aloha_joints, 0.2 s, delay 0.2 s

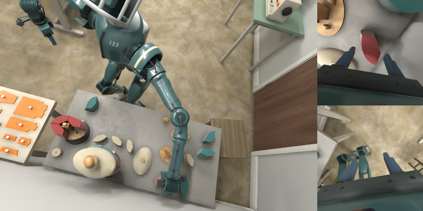R joints 103 85 -83 138 -75 102 -116, 280 -309 994, 0 0 -100, -16 -99 0, 68. L joints 76 76 -92 44 99 -77 102, 376 702 825, 0 0 -100, 70 71 0, 77. Torso joints 346. Base. Camera 441 520 1835, -35 -14 -93, -68 72 15
[1.335, 1.327, -1.612, 0.767, 1.727, -1.340, 1.786, 0.70, 1.797, 1.485, -1.453, 2.406, -1.301, 1.782, -2.025, 0.62, 0.346, 0.000, 0.000, 0.000]

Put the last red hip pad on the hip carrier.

[1.332, 1.327, -1.612, 0.767, 1.728, -1.338, 1.786, 0.33, 1.797, 1.485, -1.453, 2.406, -1.301, 1.782, -2.025, 0.62, 0.346, 0.000, 0.000, 0.000]
